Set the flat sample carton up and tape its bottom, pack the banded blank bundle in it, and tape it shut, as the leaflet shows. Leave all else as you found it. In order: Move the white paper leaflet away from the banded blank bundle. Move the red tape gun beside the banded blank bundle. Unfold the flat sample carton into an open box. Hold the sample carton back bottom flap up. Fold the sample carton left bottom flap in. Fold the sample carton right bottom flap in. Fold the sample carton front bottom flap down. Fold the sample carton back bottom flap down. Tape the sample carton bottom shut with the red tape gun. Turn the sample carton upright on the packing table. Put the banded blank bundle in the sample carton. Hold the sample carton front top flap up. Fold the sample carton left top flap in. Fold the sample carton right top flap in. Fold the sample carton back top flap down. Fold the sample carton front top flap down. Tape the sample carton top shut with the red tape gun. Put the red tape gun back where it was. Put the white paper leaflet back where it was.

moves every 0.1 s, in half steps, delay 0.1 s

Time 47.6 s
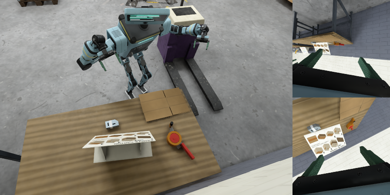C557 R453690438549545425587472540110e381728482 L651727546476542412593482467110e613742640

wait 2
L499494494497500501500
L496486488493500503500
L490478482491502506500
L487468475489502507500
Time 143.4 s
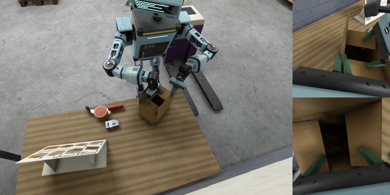C557 R529735399512599490439499421110e451688432 L561719396463565434423518561003e640684482

R498508499 L492522505480498471500
L493524503482500472500
L493524503482500472500
L493522503482498472500
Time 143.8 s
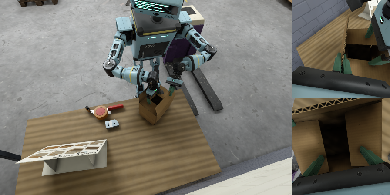C557 R529735399513599490439499421110e451688433 L558720398476560423429543555003e637685480

L493522503481498474500
L493520503483498475500e481504488
R498508496 L497516501489498484500
hold
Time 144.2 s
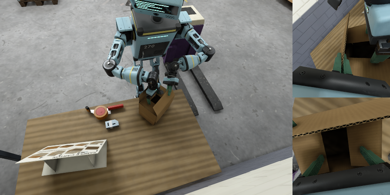C557 R529735399513599490439500421110e451688433 L557721399486552416438562548003e634686478

hold
L501502498500500500500
hold
hold
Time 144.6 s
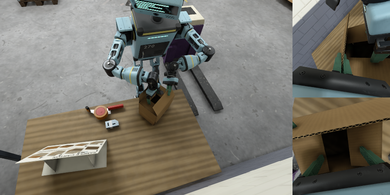C557 R529735399512599491439500421109e451688433 L557721399486552416438562548003e634686478

hold
L500500500
hold
hold
L500500500500500500500
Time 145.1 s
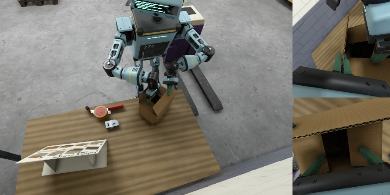C557 R529735399512599491439500421109e451688433 L557721399486552416438562549003e634686478

L500500500500500500510
L500502500500500500509
L498502499498500499515
hold
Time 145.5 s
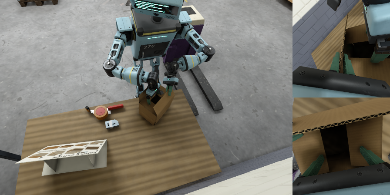C557 R529735399512599491439500421109e451688433 L557721399486552416438562548018e634686478

hold
hold
hold
L500484504510496504500
L497458512524492508500
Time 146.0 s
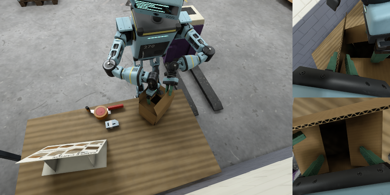C557 R529735399512599491439500421109e451688433 L557720400486554417437560549024e634685477

L493434519530490512500
L492426524532490513500
L509436508530494516500
L534460479523498519500e520476513
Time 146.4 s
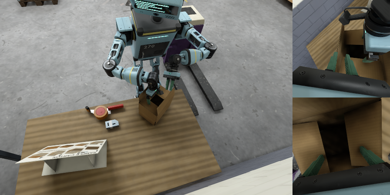C557 R529735399513599490439500421109e451688433 L556706403485569430428541556024e633674476

L554478459518500523500e527492517
L558482454518500523500
L543516466518500523500
L522564481515500521500
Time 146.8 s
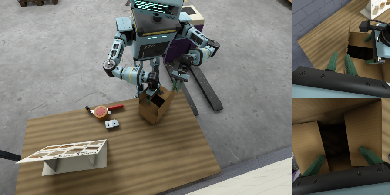C557 R529735399512599490439500421109e451688433 L567703395472575440423520561024e638675479

L496580502512500515500
L476554520510500511500
R500504500 L462532530506500509500
L459542531507500507500
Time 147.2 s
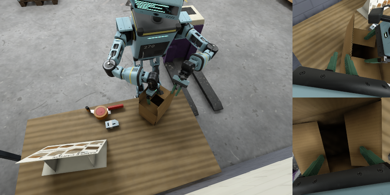C557 R529735399512599490439500421109e451688433 L563714398465576445421508561023e638683480

L467554526507500507500e496524500
R501504498 L473554521507500507500
R499476497 L482556514507500504500
R497434493 L489558510
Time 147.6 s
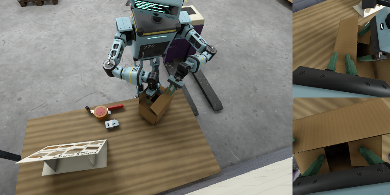C557 R529733399512599491439500421109e451687432 L557724403460576449421500562024e637688480

R494404491 L498550503503500499500
R494396491500500500495 L499544502
R490404496498500499500 L502532501
R485418502498500496482e485458502 L502530501
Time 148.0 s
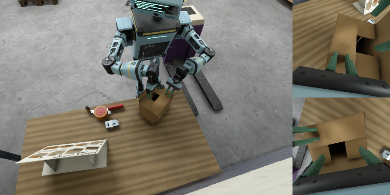C557 R527712398513599490439500421104e452678431 L556729403459575448421500562023e637692481

R471448512491500487500
R457482523483500478478
R446504532480500471500
R443506538479500470478
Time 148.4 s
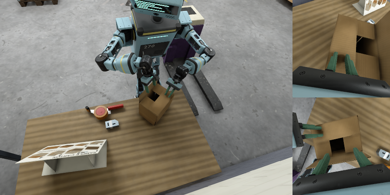C557 R519705404527594479439500421069e435678437 L556729403459575448421500562023e637692481

R445506539479500470500
R445508539480500471500
R459506528485500479500
R483502513
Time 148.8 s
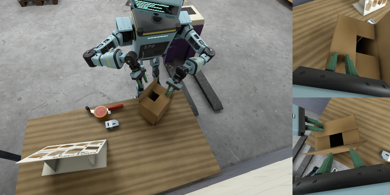C557 R507706412545583465439500421050e413682452 L556729403459575448421500562023e637692481

hold
hold
hold
hold
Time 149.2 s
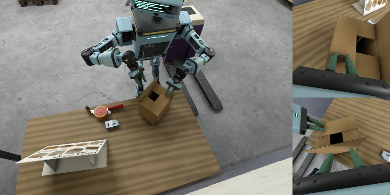C557 R507706412545582465439500421050e412682452 L556729403459575448421500562023e637692481

R500502496
R499502494
R499502494
hold
hold
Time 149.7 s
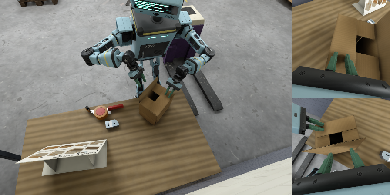C557 R507706412545582465439500421050e412682452 L556729403459575448421500562023e637692481

R502506497499498497500
R507528497495496492500
R511546497493496489500
R524540489494498491500
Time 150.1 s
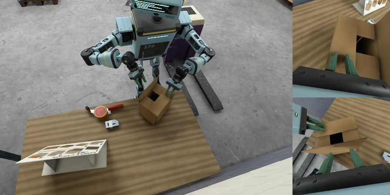C557 R508710412549580464440500420050e410685455 L556729403459575448421500562023e637692481

R537522476494498494500
R545514467e535510470
R547514463
R547516463
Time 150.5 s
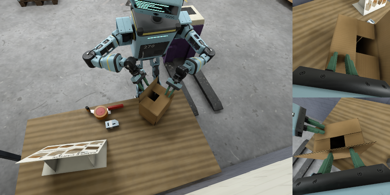C557 R515715407552577462441500419050e417688449 L556729403459575448421500562023e637692481

R546524465
R544534468
R539542472
R530546479
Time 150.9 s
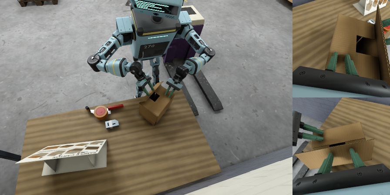C557 R524720401551577462441500419051e425692444 L557729403460575448421501561023e637692481

R521548485
R515548491
R508542495
R504528498503500499500
